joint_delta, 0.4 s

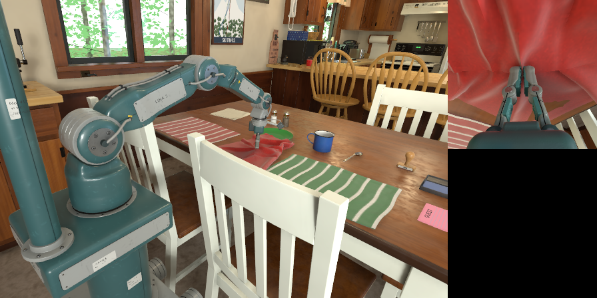R joints 93 65 53 0 62 52, -17 -678 794, 0 0 -100, -57 82 0, 2. Base. Camera -585 248 1232, 58 -71 -39, -77 -64 3

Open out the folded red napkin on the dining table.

R500511500500489500502 B500500500
